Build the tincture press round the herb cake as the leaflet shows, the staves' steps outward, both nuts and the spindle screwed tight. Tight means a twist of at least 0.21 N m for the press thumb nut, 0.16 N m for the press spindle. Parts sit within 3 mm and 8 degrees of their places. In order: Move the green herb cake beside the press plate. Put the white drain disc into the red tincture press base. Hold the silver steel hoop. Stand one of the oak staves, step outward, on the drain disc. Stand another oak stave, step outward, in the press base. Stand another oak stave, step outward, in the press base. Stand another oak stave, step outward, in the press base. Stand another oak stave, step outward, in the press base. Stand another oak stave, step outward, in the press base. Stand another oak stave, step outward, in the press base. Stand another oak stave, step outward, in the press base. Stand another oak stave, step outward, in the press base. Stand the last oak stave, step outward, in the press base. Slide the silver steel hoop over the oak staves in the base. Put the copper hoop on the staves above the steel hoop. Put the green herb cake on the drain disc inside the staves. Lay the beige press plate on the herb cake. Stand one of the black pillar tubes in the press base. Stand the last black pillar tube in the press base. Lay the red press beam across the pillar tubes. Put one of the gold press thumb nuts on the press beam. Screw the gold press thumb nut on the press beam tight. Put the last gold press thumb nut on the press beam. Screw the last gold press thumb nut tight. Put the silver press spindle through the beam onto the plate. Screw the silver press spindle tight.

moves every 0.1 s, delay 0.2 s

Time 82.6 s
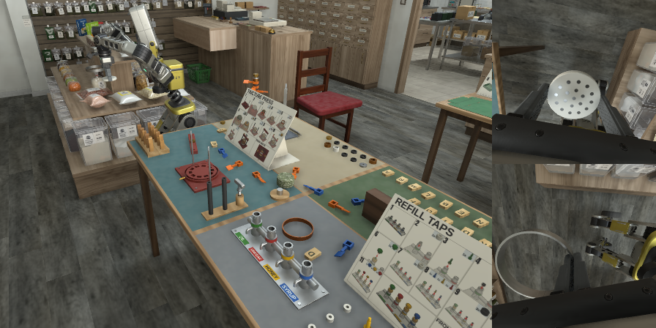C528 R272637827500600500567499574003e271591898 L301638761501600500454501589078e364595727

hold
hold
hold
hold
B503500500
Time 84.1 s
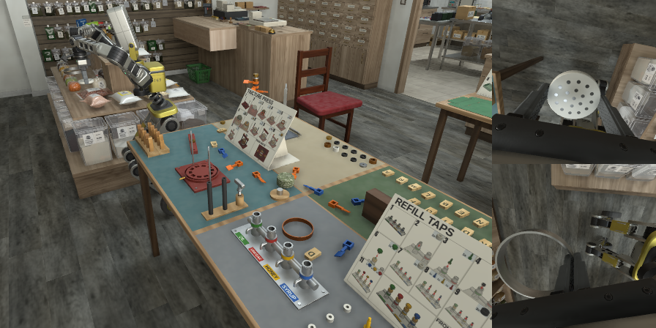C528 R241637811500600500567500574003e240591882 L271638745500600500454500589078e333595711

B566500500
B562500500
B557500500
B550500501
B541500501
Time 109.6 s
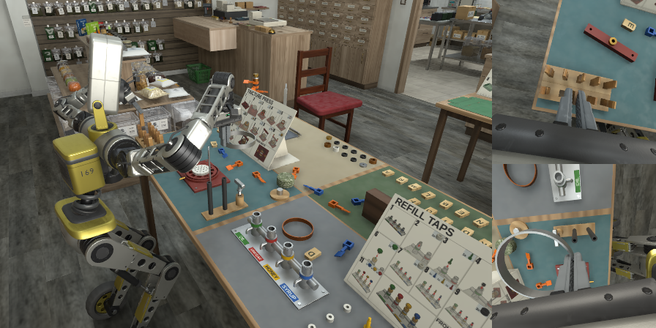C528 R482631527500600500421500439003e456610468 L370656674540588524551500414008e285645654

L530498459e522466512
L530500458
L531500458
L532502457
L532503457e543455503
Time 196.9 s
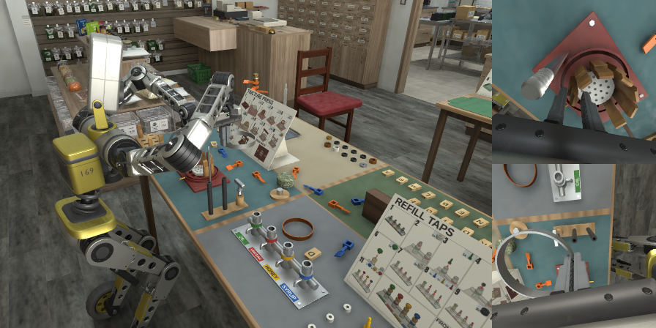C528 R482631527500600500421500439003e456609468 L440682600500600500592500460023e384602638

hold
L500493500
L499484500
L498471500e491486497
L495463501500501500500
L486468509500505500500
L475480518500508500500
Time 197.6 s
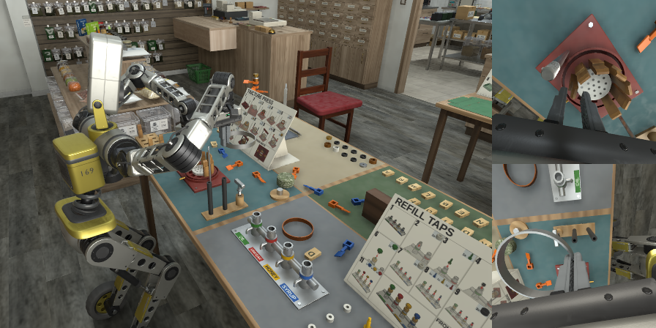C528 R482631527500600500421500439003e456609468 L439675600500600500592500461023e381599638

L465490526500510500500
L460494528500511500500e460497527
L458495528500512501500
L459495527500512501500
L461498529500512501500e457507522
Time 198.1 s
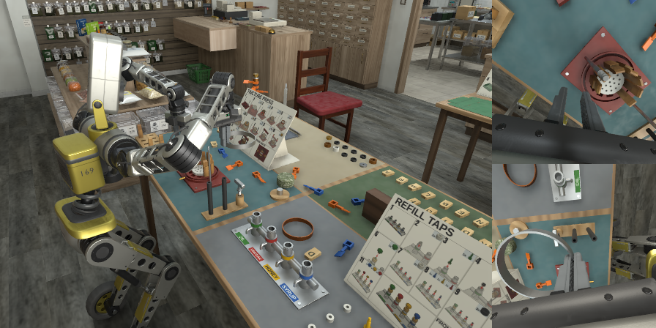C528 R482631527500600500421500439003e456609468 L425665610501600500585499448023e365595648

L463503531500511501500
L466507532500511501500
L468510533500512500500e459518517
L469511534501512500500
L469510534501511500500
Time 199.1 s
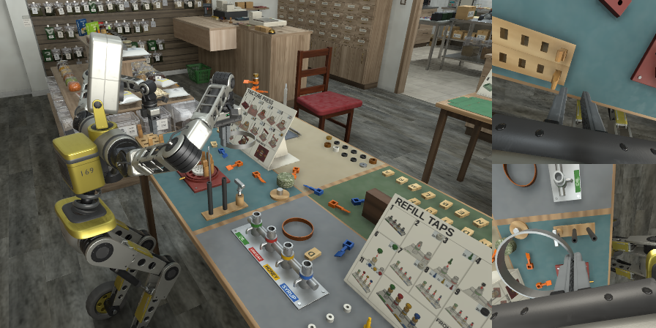C528 R482631527500600500421500439003e456609468 L388670643501600499556499417023e319613666

L496519503
L499518501
L500517501
L499513500
L499508499
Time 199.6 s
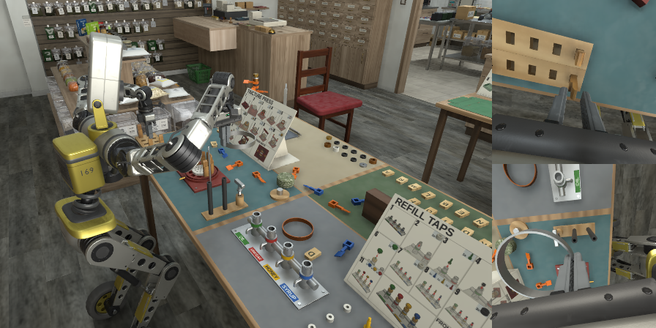C528 R482631527500600500421500439003e456609468 L383680648500600500551500414023e313620666

L500504499
hold
hold
hold
L500500500500501500477
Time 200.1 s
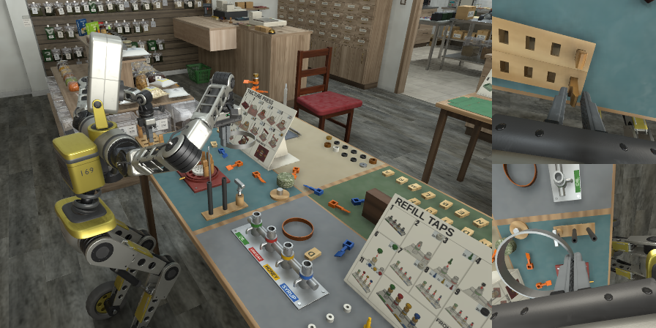C528 R482631527500600500421500439003e456609468 L382684648500600500551500414023e313621667

hold
L500500500500500500500
hold
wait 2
L499493500
L499485499
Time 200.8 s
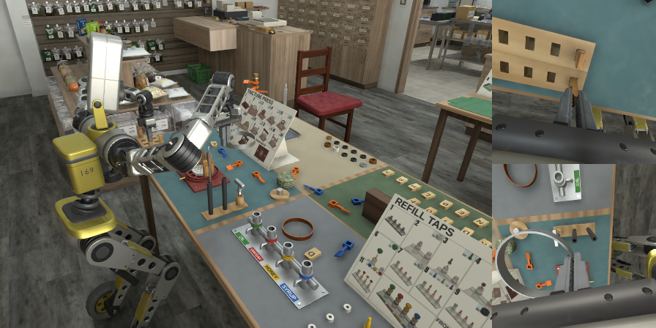C528 R482631527500600500421500439003e456609468 L383684648500600500551500414008e313621667

L499474499
L499465499e498487495
L499458500
L499455500
L500459498
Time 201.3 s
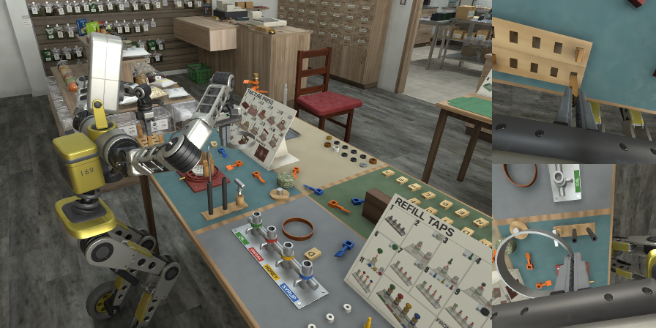C528 R482631527500600500421500439003e456609468 L382674648501600500551500414008e312619665

L504467495500498501500e507482495
L513480489500492501500
L521491483500486500500
L525497479500483500500
L525499477500482500500
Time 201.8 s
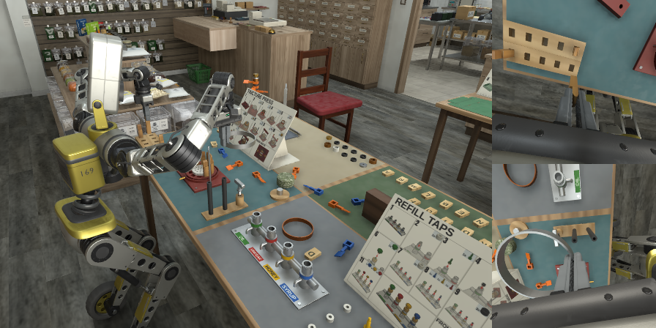C528 R482631527500600500421500439003e456609468 L384655646500600500555500416008e315610663

L525500476500482499500e527479492
L524500476499482499500
L524500477499482499500
L524502477500482500500
L524502476500482500500e529483486
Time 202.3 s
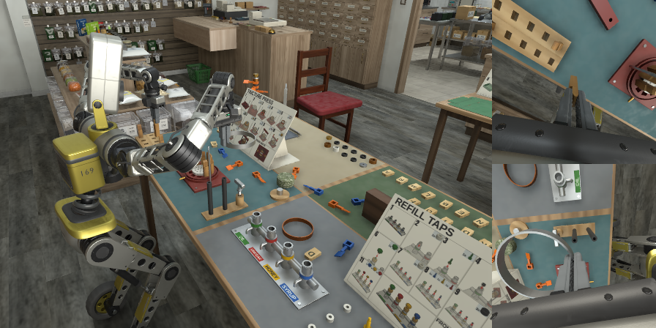C528 R482631527500600500421500439003e456609468 L397654634500600500579500438008e330599660

L524500476500482499500
L523499478500483499500
L523499478500483500500
L523500477500482500500e526488480
L524499476500482499500
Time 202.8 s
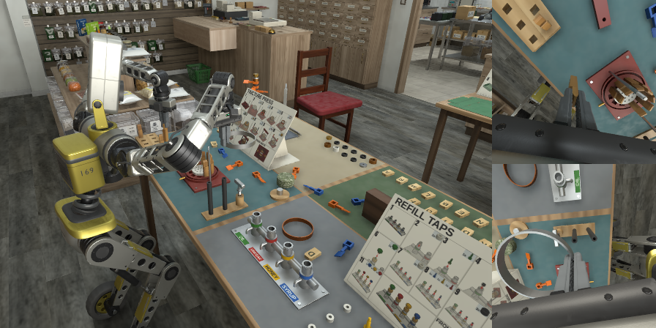C528 R482631527500600500421500439003e456609468 L410654621500600500594500467008e346591652

L525499476500483499500
L525500475499485500500
L525501473499487500500e527494476
L525500471500488499500
L526500471500488499500
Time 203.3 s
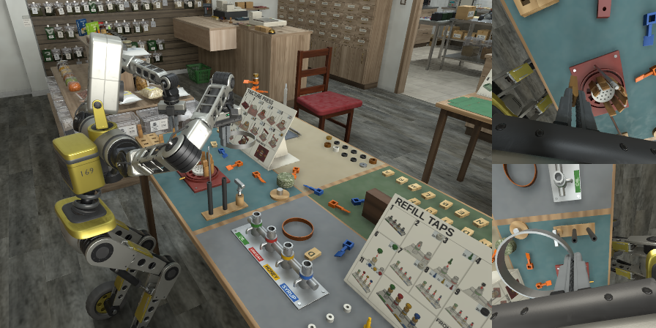C528 R482631527500600500421500439003e456609468 L423654609500600500600500498008e360586642

L525501472500489500500
L521501478500491500500
L515501485500494499500
L508505492499497499500
L503511497
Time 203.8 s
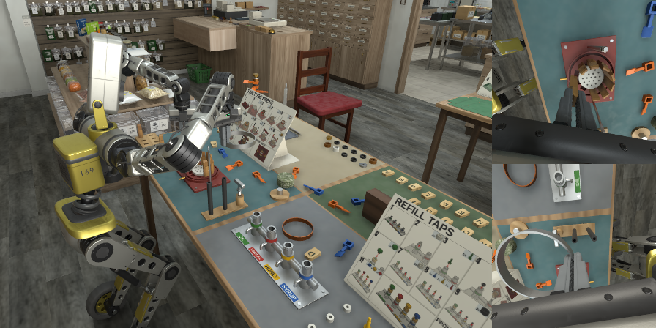C528 R482631527500600500421500439003e456609468 L436654594499600500598500519008e374586628

L500521500500500500500e505503499
L499528501
L500535501
L501537501
L501531500
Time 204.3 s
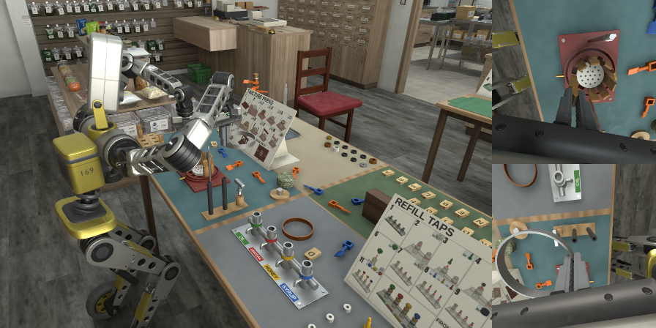C528 R482631527500600500421500439003e456609468 L438662592500600500598500522008e378588627

L501521500
L501513500
L501508501
L501504501
hold
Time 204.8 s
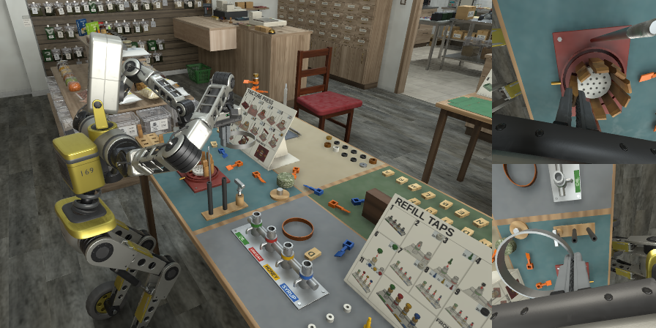C528 R482631527500600500421500439003e456609468 L439677593500600500598500521008e383593628

L500500500
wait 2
L500501501
L500502502e500498497
L500503502
L500502500
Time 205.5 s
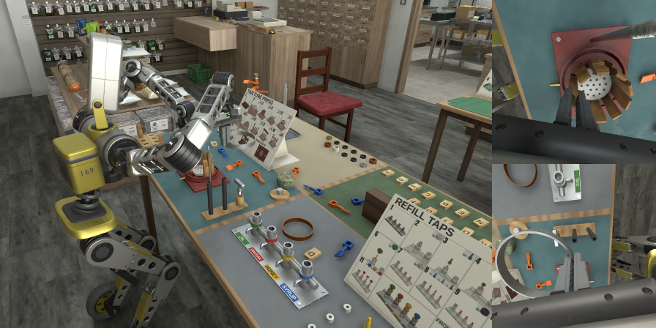C528 R482631527500600500421500439003e456609468 L439678593500600500598500522008e383593628

L500503500
hold
L499502500
L500502500
L500502500
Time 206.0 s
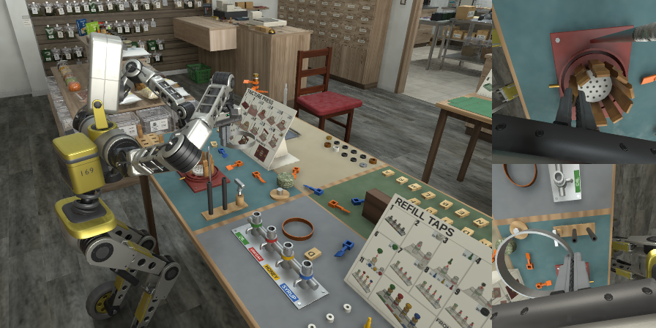C528 R482631527500600500421500439003e456609468 L439679593500600500598500521008e383593627

hold
hold
hold
L500502500
L499505500
L499506500
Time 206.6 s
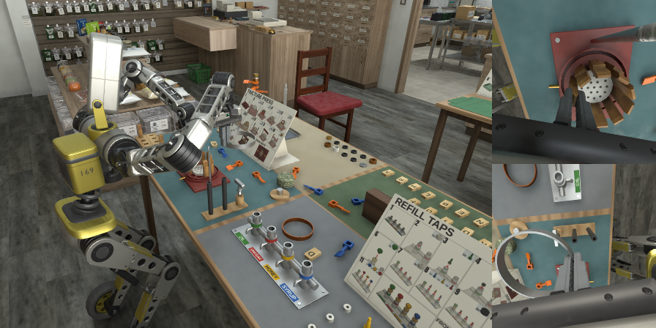C528 R482631527500600500421500439003e456609468 L439680593500600500598500522008e384593627

L500504500
L500503500
L500503500
hold
hold
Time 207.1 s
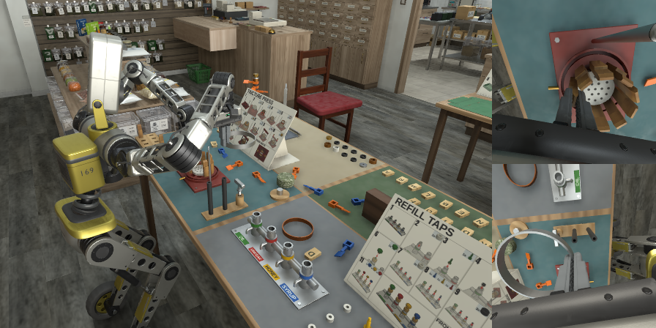C528 R482631527500600500421500439003e456609468 L439682593500600500598500522008e384594627

L500501500500500500515
L499500500
hold
L500499500
hold
hold
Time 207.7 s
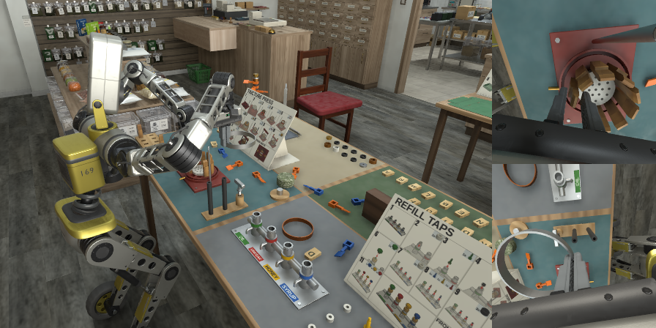C528 R482631527500600500421500439003e456609468 L439682593500600500598500522023e384594627

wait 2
L499492500
L499483500
L498471501
L496466504500498501500
L489473509500491500500
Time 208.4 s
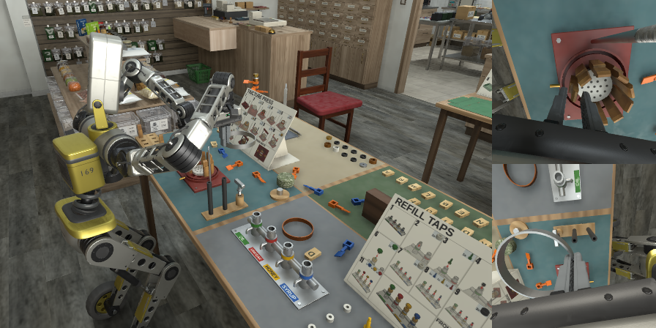C528 R482631527500600500421500439003e456609468 L438678593500600500598500522023e383593628

L481485514500485500500
L476491517500482500500e474484506
L475493518500481500500
L474494518500481501500
L474495518500481501500
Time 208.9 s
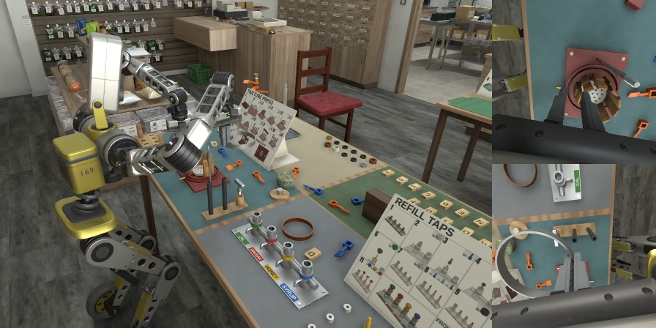C528 R482631527500600500421500439003e456609468 L430667600501600500591499542023e372585631

L474496520500481500500
L475496523500481500500
L476497527500482501500e472503521
L477499530500482501500e473511529
L477502531500481500500e472516531
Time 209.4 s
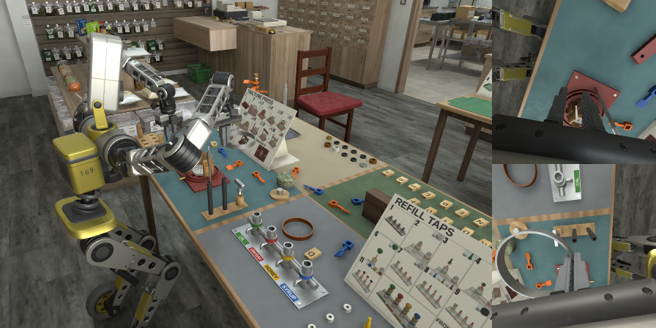C528 R482631527500600500421500439003e456609468 L416664610500600500570500571023e357580635

L477502532501481500500e471518529
L477502532501482501500e470521528
L478501533500482501500e470524526
L478501533500482500500e468526524
L477501532501481500500e468528522
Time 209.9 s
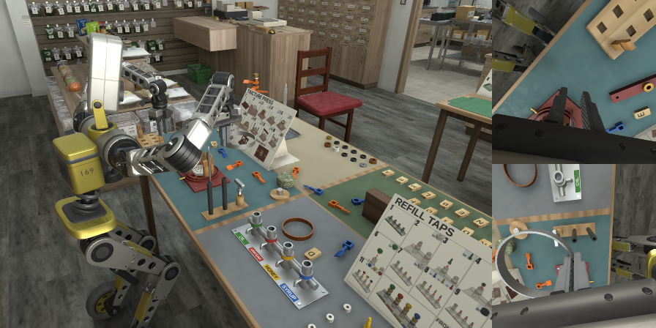C528 R482631527500600500421500439003e456609468 L404665627500600500543500590023e341589651

L476501531501481500500e468526517
L476500531500481501500e468526513
L476499530500482501500e469526510
L477500529500482500500e471527508
L477500530501481500500
